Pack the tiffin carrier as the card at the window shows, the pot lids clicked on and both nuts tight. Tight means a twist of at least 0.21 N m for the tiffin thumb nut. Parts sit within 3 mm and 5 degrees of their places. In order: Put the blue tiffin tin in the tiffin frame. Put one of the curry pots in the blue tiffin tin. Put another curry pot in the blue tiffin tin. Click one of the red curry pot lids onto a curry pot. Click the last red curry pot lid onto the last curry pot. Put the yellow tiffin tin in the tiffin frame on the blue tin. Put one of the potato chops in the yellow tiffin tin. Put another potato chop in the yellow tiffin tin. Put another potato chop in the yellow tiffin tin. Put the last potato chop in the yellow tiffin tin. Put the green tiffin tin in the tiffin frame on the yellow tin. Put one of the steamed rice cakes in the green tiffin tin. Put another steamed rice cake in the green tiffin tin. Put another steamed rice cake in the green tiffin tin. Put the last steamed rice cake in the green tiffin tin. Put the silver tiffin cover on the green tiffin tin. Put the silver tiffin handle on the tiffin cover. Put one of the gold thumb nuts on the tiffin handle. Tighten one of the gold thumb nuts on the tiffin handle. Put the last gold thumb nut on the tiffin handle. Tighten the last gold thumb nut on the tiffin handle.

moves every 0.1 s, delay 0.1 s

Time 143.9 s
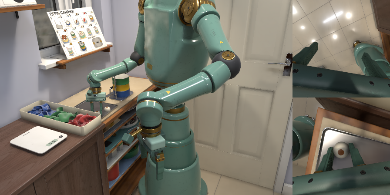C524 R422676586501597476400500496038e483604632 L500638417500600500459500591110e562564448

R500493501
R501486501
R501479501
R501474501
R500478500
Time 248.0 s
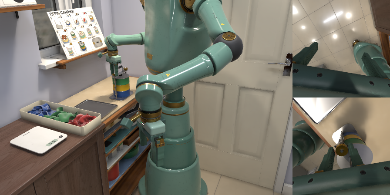C524 R444634645500600500421500561035e508576678 L500626417500600500459500591110e562549448

R500500501500442500500e490484518
R501500500500441500500
R500500500500442500500e489485515
R500499500499442500500
R500499500499441500500e489486513
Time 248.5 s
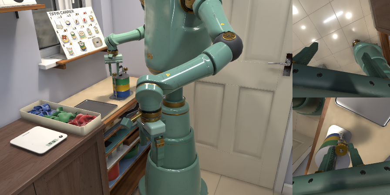C524 R444634645500600500408500461035e502567687 L500626417500600500459500591110e562549448

R500499500500442500500
R501500500500442500500e488485511
R501500500500441500500
R500500500500441500500e488486509
R500499500499442500500
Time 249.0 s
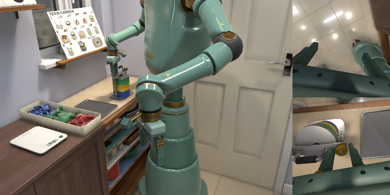C524 R444634644500600501489501401035e495559693 L500626417500600500459500591110e562549448

R500499500499442500500e488486508
R500500500500442500500
R500500500500445500500e488487505
R499500500500465500500
R500500500499486500487
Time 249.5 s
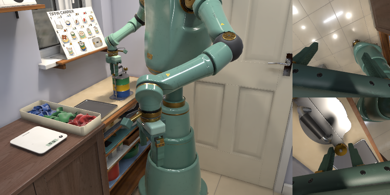C524 R444634644500600501573501431035e488553695 L500626417500600500459500591110e562549448

hold
hold
hold
R500499500500504500500
R500499500500524500500
R500499501500545500500e510511496
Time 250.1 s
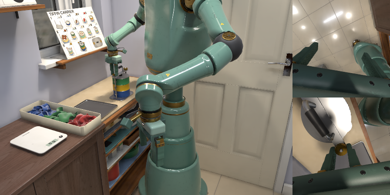C524 R444634644500600500573500432027e488553695 L500626417500600500459500591110e562549448

R500499500500556500500
R501498500500558500500e514515493
R501499500500558500500
R501499500500558500500e514515490
R500499500500558500500
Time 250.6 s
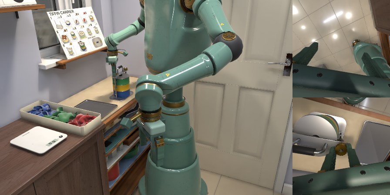C524 R444635644500600500478500402027e496561692 L500626417500600500459500591110e562549448

R500499500500558500500e514516488
R500499499500558500500
R500499499500559500500e513516487
R500498499500559500500
R500498499500558500500e512516485
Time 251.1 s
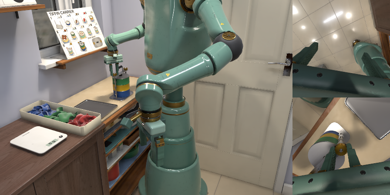C524 R444635645500600501408500461027e502567687 L500626417500600500459500591110e562549448

R500498499499558500500
R500498499499558500500e512516482
R500498499500558500500
R500498499500558500500e511516479
R499498499500558501500
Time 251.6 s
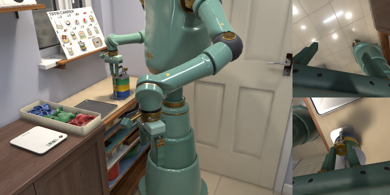C524 R444635645501600500427501568027e509577676 L500626417500600500459500591110e562549448

R499499499500559501500e510517475
R500499499500558501500
R500499499500558500500e509516471
R500499500500558500500
R500499500500558500500
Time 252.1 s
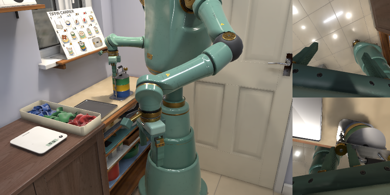C524 R445635645500600500513500599027e514584666 L500626417500600500459500591110e562549448

R500499501500558500500e504515462
R500498501500558500500
R500498501500558500500
R501499501500554500500
R501499500500535500500
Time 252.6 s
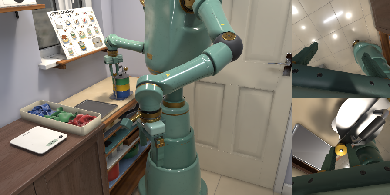C524 R445635644500600499593500538027e516591646 L500626417500600500459500591110e562549448

R501499500501513500500
hold
R501498501500500500500
hold
R501499501
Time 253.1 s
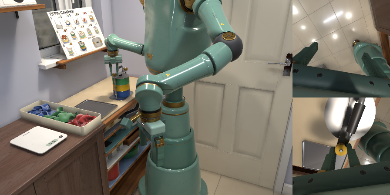C524 R445635644500600499600500506027e515592638 L500626417500600500459500591110e562549448

hold
hold
R501499501500499500514
R501499501500499500508
R501499500
hold
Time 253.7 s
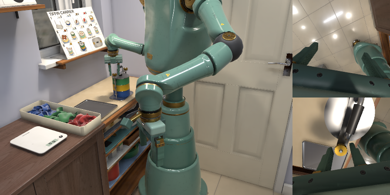C524 R445634645500600500600500507039e515592638 L500626417500600500459500591110e562549448

R500500500500496500500
R500500500500476500500
R500500500500455500500
R500500501500443500500
R500500501500441500500
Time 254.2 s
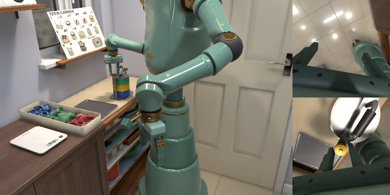C524 R445634644500600500592500538035e516591645 L500626417500600500459500591110e562549448

R500500500500442500500
R500500500499442500500
R500499500499442500500
R501499501500441500500e493483531
R501499501500441500500
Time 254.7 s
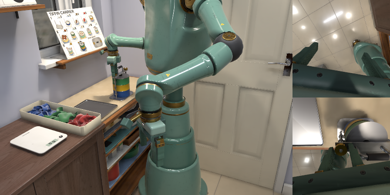C524 R445635645500600500512500599035e513583666 L500626417500600500459500591110e562549448

R500500500500442500500e491484525
R500500500499442500500
R500500500499442500500e490485521
R500499500500442500500
R500499500500441500500e489485517
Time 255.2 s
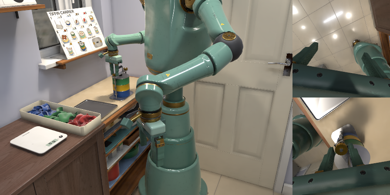C524 R444635645500600500419500559035e508575680 L500626417500600500459500591110e562549448

R500499500500442500500
R500500500500442500500e488485515
R500500500500442500500
R500500501500441500500e488485513
R500500501500441500500
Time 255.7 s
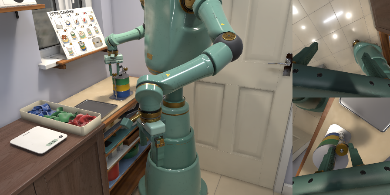C524 R444635645500600501409500459035e501566688 L500626417500600500459500591110e562549448

R500500500500441500500e488485510
R500499500499442500500
R500499500499442500500e488485509
R500500500500441500500
R500500500500441500500e487487507
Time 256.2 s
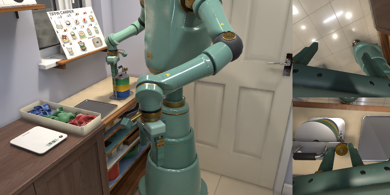C524 R444634645500600500491500400035e494558693 L500626417500600500459500591110e562549448

R499499500500442500500
R500500500499446500500e489487505
R500500500499465500500
R500500500500486500487
R500499500
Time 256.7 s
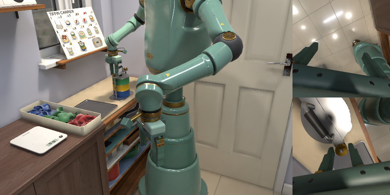C524 R444635644500600500574500433035e488552696 L500626417500600500459500591110e562549448

hold
hold
R500499500500504500500
R500499500500524500500
R500499500500545500500e511512496
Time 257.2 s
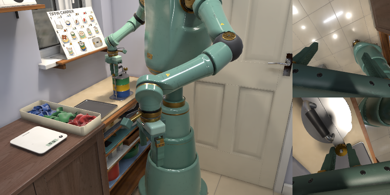C524 R444635644500600500566500425027e488552696 L500626417500600500459500591110e562549448

R500499500500556500500
R500499500500558500500e515515493
R500499500500558500500
R500499500500559500500e515516491
R500499500500559500500
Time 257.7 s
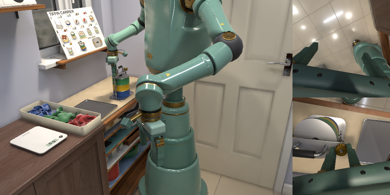C524 R444635644500600500480500402027e494559693 L500626417500600500459500591110e562549448

R500499500500559500500e514516489
R500499500500558500500
R500499500500558500500e514516487
R500499500500558500500
R500499500500558500500e513516485
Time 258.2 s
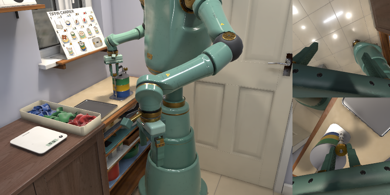C524 R444635645500600500405500469027e501567687 L500626417500600500459500591110e562549448

R500499500500559500500
R500499500500559500500e512516482
R500499500500558500500
R501498500500558500500e511516479
R501499500500559500500
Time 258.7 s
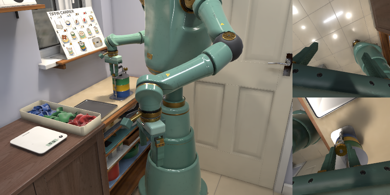C524 R444635645500600500434500575027e509577677 L500626417500600500459500591110e562549448

R501499500500559500500e510516475
R501499500500558500500
R501499500500558500500
R501499500500559500500e508516469
R501499500500559500500
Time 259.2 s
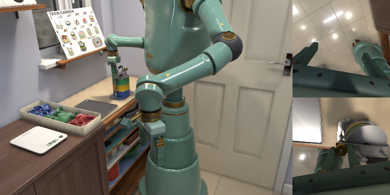C524 R444635645500600500523500597027e513583666 L500626417500600500459500591110e562549448

R501499500500559500500
R501498500500558500500e503514460
R501498500500558500500
R501498500500554500500
R501498500500535500500
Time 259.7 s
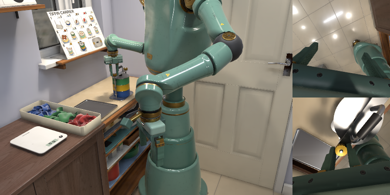C524 R444635645500600500596500528027e516591647 L500626417500600500459500591110e562549448

R501498500500514500500
hold
hold
R500498500500499500515
R500498500500499500508
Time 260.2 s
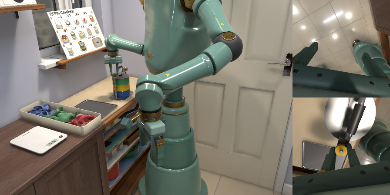C524 R445635644500600500600500507039e515592639 L500626417500600500459500591110e562549448

hold
hold
R500500500500496500500
R500500501500477500500
R500500501500455500500
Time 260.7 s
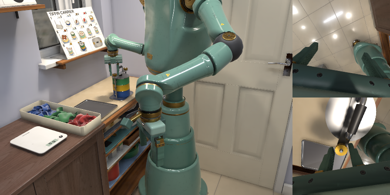C524 R444635644500600500598500520035e516592642 L500626417500600500459500591110e562549448

R501501501500443500500
R501501500500442500500
R500500500499442500500
R499499500499441500500
R500499500499441500500
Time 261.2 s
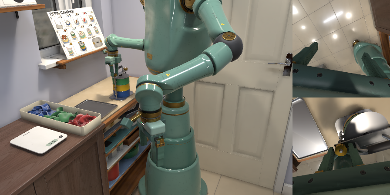C524 R444635645500600500542500591035e515587659 L500626417500600500459500591110e562549448

R501500501500442500500e493484530
R501500500500442500500
R500500500500441500500e491484524
R499500500500442500500
R499500500499442500500e489484520
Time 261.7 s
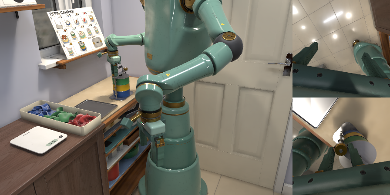C524 R444635645500600500433500574035e509576678 L500626417500600500459500591110e562549448

R500499500499442500500
R500499501500442500500e489485518
R500500501500442500500
R500500500500441500500e488485515
R500499500500441500500
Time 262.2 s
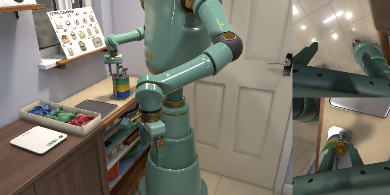C524 R444635645500600500401500489035e503570685 L500626417500600500459500591110e562549448

R500499499500442500500e488485512
R500500499499442500500
R500500499499442500500e488485510
R500500500500442500500
R501500500500441500500e488486509
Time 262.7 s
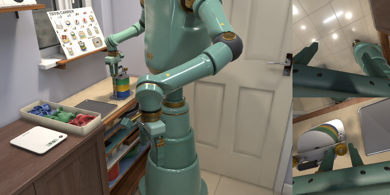C524 R444635644500600500460500408035e496561691 L500626417500600500459500591110e562549448

R500499500499441500500
R500499500499442500500e488485508
R500499501500442500500
R501500500500446500500e489487505
R500499500499465500500
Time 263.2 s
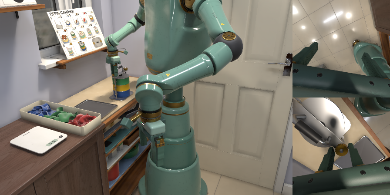C524 R444635644500600501560501420035e489553695 L500626417500600500459500591110e562549448

R500499500499487500487
R500500500500498500500
R500500500
hold
R499500500500504500500
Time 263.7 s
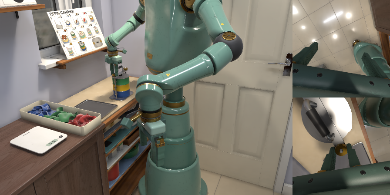C524 R444635644500600500576500435027e487551696 L501626417500600500459500591110e562549448

R500500500500523500500e506507498
R500500501500545500500
R499500501500556500500e514515494
R499500501500558500500
R500500500500559500500e515516492
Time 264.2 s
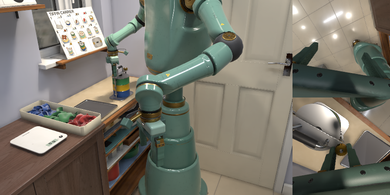C524 R444635644500600500512500401027e492556694 L501626417500600500459500591110e562549448

R500500500500559500500
R500499500500559500500e515516490
R500499500500558500500
R500499500500558500500e514516488
R500499500500558500500
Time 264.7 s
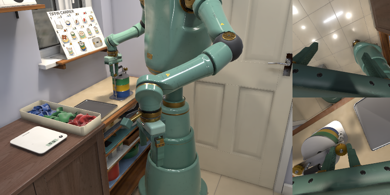C524 R444635644500600500420500441027e499564689 L500626417500600500459500591110e562549448

R500499500500558500500e513516486
R501499500500558500500
R501500500500558500500e513516484
R501500501500558500500
R501500501500558500500e512517481
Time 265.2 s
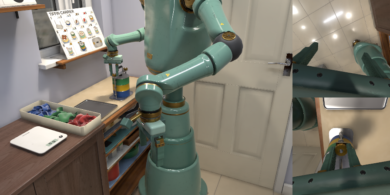C524 R444635645500600500405500531027e505571683 L500626417500600500459500591110e562549448

R501500501500558500500
R501500500500558500500e512517477
R501500500500558500500
R501500501500559500500
R501500501500559500500e509516472
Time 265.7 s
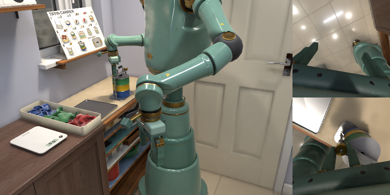C524 R444635645500600500479500598027e511579673 L500626417500600500459500591110e562549448

R501500501500558500500
R501500501500558500500
R500500501500558500500e505515464
R500499501500558500500
R500500501500559500500
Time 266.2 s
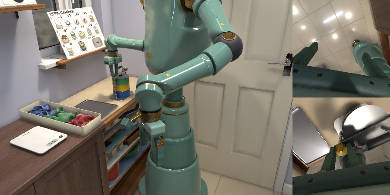C524 R444635645500600500581500559027e515589653 L500626417500600500459500591110e562549448

R501500501500555500500
R501500501500535500500
R501500501500514500500
hold
hold
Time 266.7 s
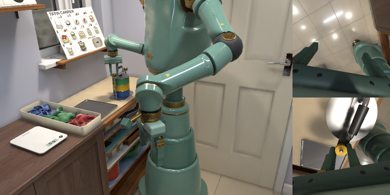C524 R444635644500600499599500511027e515592642 L500626417500600500459500591110e562549448

R501500501501501500500
hold
hold
R501500501500500500514
R501500500500500500508
